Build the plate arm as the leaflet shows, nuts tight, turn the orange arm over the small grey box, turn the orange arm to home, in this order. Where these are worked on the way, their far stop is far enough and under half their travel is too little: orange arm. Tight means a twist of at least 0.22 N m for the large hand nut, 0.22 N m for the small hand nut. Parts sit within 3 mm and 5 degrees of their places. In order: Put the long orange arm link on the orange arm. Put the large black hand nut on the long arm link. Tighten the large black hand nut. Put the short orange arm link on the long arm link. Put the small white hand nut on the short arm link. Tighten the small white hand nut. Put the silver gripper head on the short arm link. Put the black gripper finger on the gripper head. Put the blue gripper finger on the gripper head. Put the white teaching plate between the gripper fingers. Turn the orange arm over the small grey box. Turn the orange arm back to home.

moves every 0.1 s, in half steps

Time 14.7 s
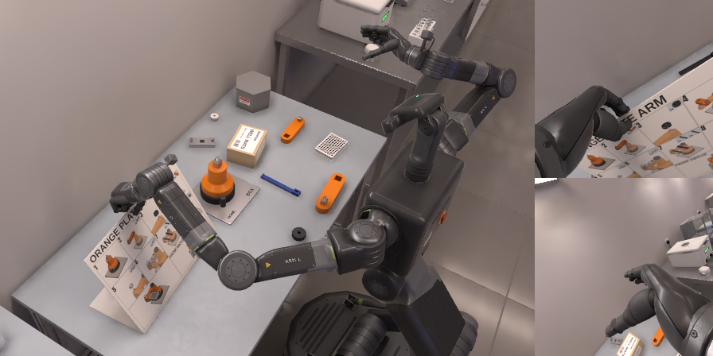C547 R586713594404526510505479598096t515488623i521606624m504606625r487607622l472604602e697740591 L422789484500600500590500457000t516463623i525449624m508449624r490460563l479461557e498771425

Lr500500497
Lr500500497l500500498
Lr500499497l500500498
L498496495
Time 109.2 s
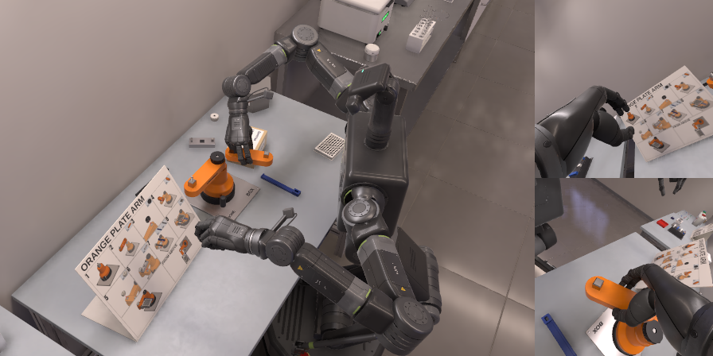C547 R501794549526596495481500402040t515518624i524573626m506573625r490542556l478541551e544741633 L480760439451585521578553467030t515476624i524431626m506431625r490460566l478460559e587752382

R409462426499536502500e451464436
R410464424499534502500e450470430
R408466423499532502500e449474423
R409480426499530502500e451480420
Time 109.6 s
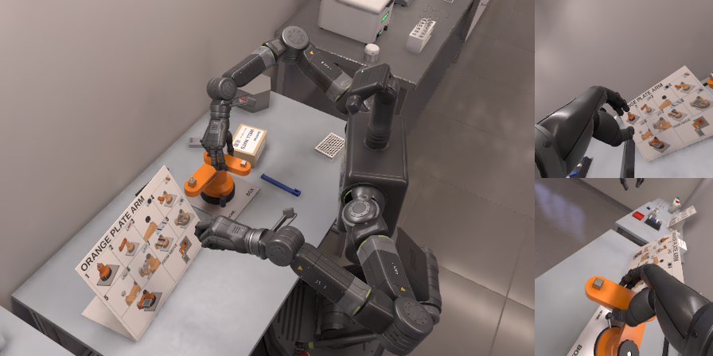C547 R484788534525596490460501408040t515518624i524573626m506573625r490542556l478541551e534734619 L480760439451585521578553467030t515476624i524431626m506431625r490460566l478460559e587752382

R410498427501526503500e447504419
R424520439501520503500e453526437
R451540461498514503500e464532459
R475542484
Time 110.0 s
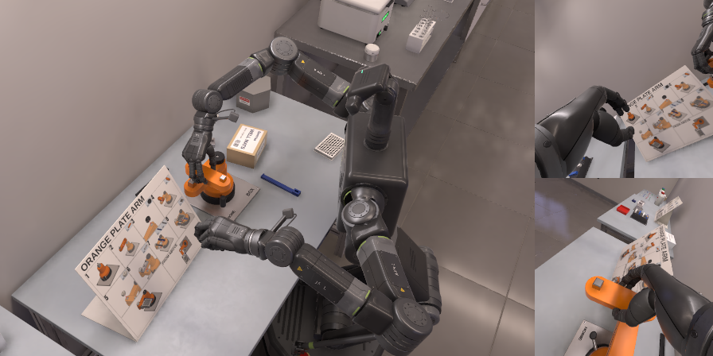C547 R471792523523596487450501414040t515518624i524573626m506573625r490542556l478541551e525737607 L480761439451585521578553467030t515476624i524431626m506431625r490460566l478460559e587752382

R492524498
hold
hold
hold
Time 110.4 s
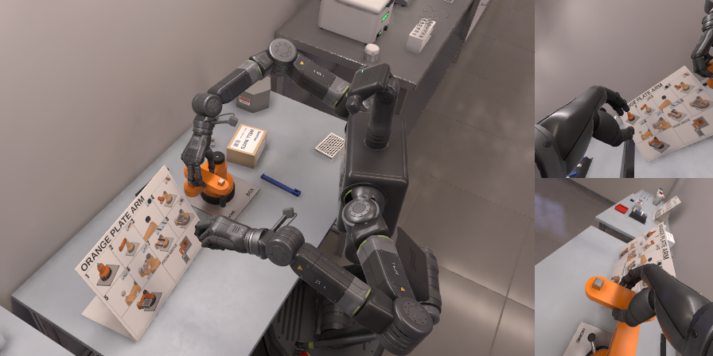C547 R471794523522597486449500414040t515518624i524573626m506573625r490542556l478541551e524739607 L480760440451585521578553466030t515476624i524431626m506431625r490460566l478460559e587752382

hold
hold
R503498504
hold
R503496504
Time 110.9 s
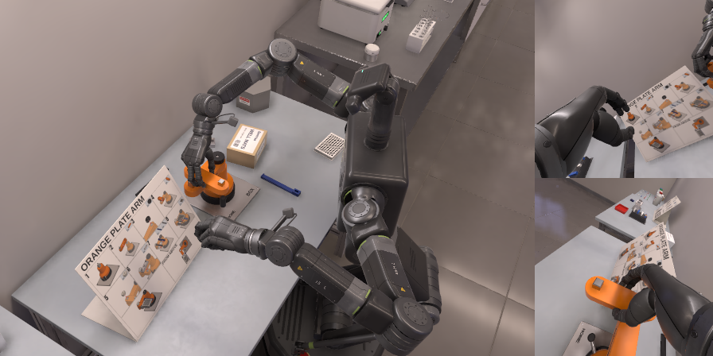C547 R471794523522597486449500414040t515518624i524573626m506573625r490542556l478541551e524739607 L480760439451585521578553467030t515476624i524431626m506431625r490460566l478460559e587752382

hold
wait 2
R498506503498502495500
R497516505496504491500
R495526504494504490500i498484496m500486496r500501500
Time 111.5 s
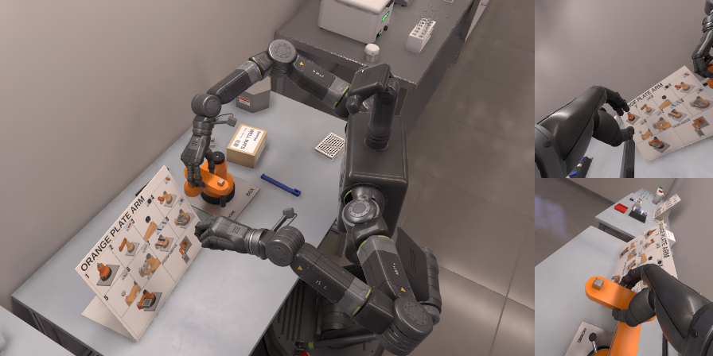C547 R470795523524596486448500414040t515518624i524573626m506573625r490542556l478541551e524740607 L480760439451585521578553467030t515476624i524431626m506431625r490460566l478460559e587752382

R497526505493502492500
R498520503491502488500
R498512503490500485500
R497506501489500482500e490540497
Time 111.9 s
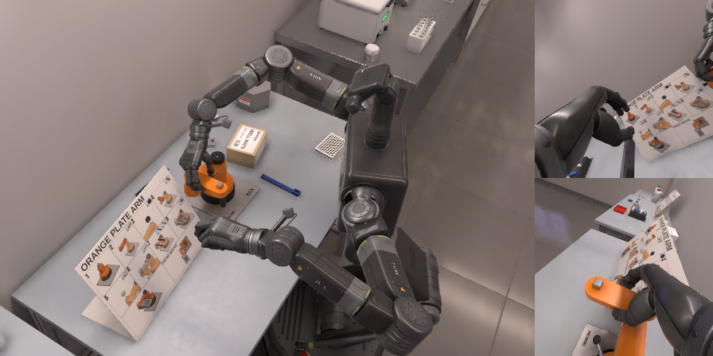C547 R470800524531593480447500415040t515518624i524573626m506573625r490543556l478541551e522746607 L480760439451585521578553467030t515476624i524431626m506431625r490460566l478460559e587752382

R498502499490500485500
R503502499494500490500
R506500501
R507500504
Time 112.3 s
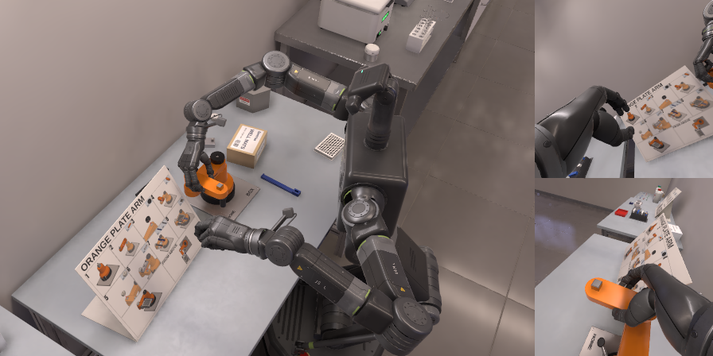C547 R470801523538589476447500415040t515518624i524573626m506573625r490543556l478541551e521751607 L480760439451585521578553467030t515476624i524431626m506431625r490460566l478460559e587752382

R503498506
R499496506
R497496505
R498496503
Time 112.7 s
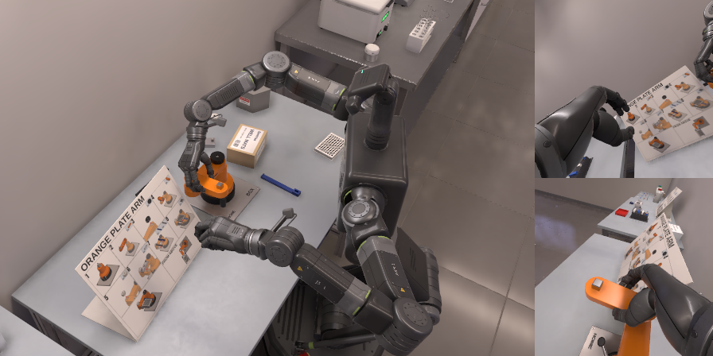C547 R470801523538589476447500415040t515518624i524573626m506574625r490543556l478541551e521751607 L480760439451585521578553467030t515476624i524431626m506431625r490460566l478460559e587752382

R501496503
R503496502
hold
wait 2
R501500503502500501500
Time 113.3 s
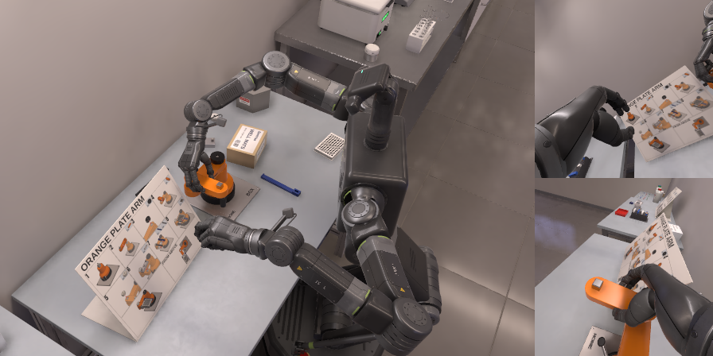C547 R470801523538589476447500415040t515518624i524573626m506574625r490543556l478541551e521751607 L480760439451585521578553467030t515476624i524431626m506431625r490460566l478460559e587752382

R501504503503500504500
R503508502503500506500
R504510500503500506500
R504508500
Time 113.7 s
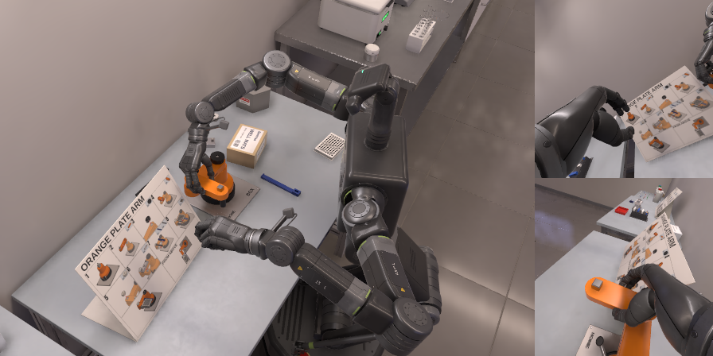C547 R470802523535591478447500415040t515518624i524573626m506573625r490543556l478541551e521751607 L480760439451585521578553467030t515476624i524431626m506431625r490460566l478460559e587752382

R503508502
R503506504
R502508505t504529493i498484496
R500506504
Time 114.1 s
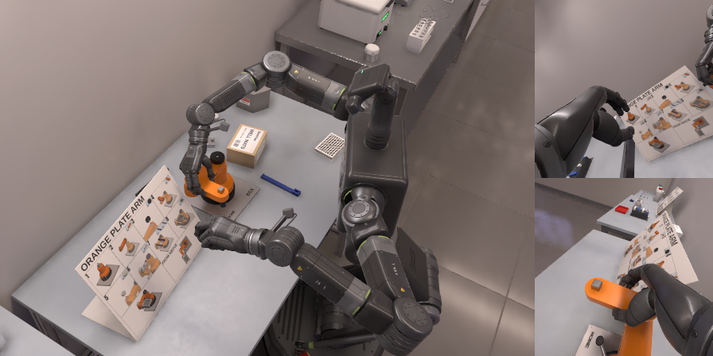C547 R470804523535591478448500415040t515518624i524573626m507574625r490543556l478541551e521751607 L480760439451585521578553467030t515476624i524431626m506431625r490460566l478460559e587752382

R500508504
R499508502
R501508503500502500500
R501506503501502503500
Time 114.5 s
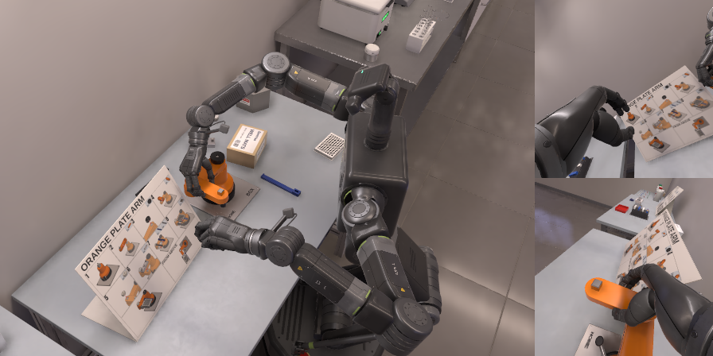C547 R470806523535591478447500415040t515518625i524573626m506573625r490543556l478541551e521752607 L480760439451585521578553467030t515476624i524431626m506431625r490460566l478460559e587752382

R503504504503500504500
hold
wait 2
Rt502515497i499492498m500493498
Rt499500500i500499500m500499500
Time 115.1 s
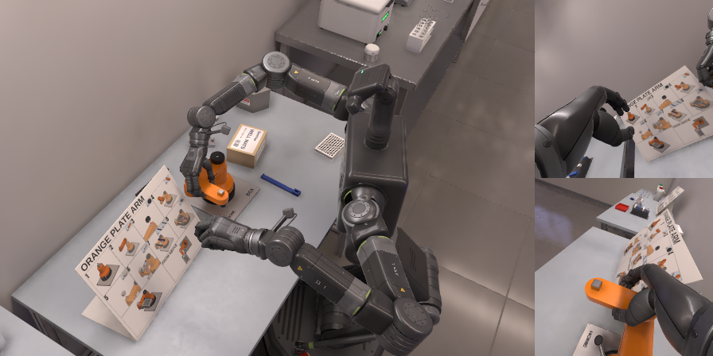C547 R470806523533592480448500415041t515518625i524573626m507574625r490543556l478541551e521752607 L480760439451585521578553467030t515476624i524431626m506431625r490460566l478460559e587752382

Rt500499500i500501500m500501500
Rt500499500i500501500m500501500
Rt500499500i500502500m500502500
Rt500498500i500502500m500502500
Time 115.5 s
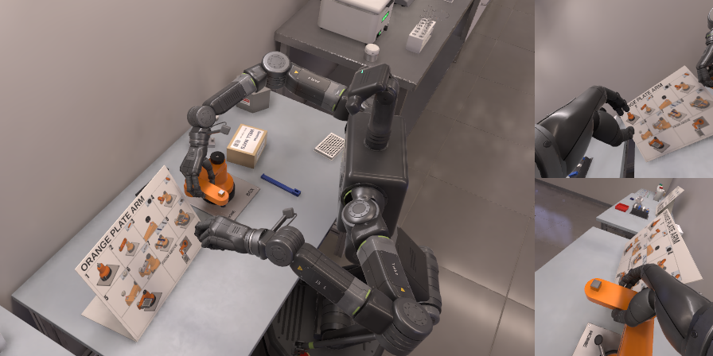C547 R470806523533592480448500415046t515515625i524576626m507577625r490543556l478541551e521752608 L480760439451585521578553467030t515476624i524431626m506431625r490460566l478460559e587752382

Rt500493500i500508500m500508500r500498503l500499503
Rt500492500i500509500m500510500r500497504l500498504
R502498501m500506500r500498507l501498508
Rt500498500l501499507
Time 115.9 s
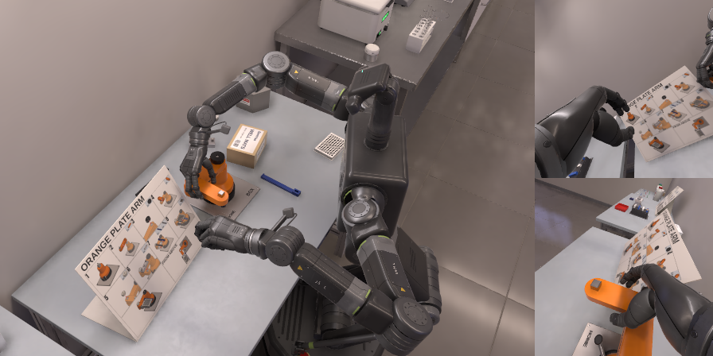C547 R470806523533592480447500415062t515508625i524585626m507585625r490540562l479539557e521752608 L480760440451585521578553467030t515476624i524431626m506431625r490460566l478460559e587752382

Rr500500504l501500507
Rr500500502l500500506
Rr500500502
hold
R502502501
Rl501500502
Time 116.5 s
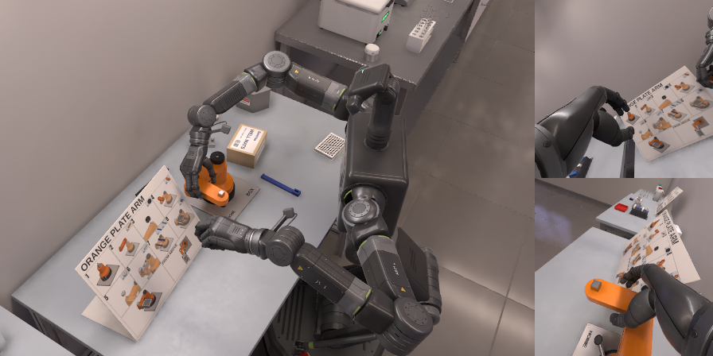C547 R470806523532592480447500415062t515508625i524585626m507585625r490540566l479539562e521751608 L481760439451585521578553467030t515476624i524431626m506431625r490460566l478460559e587752382

Rl501500501
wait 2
R503484504t500501500m499499500l499501497
R503462504t500508500i499497500m499496500r500500498
R500428512499504502500t501515499i499493500m500492499r500500497l500500497
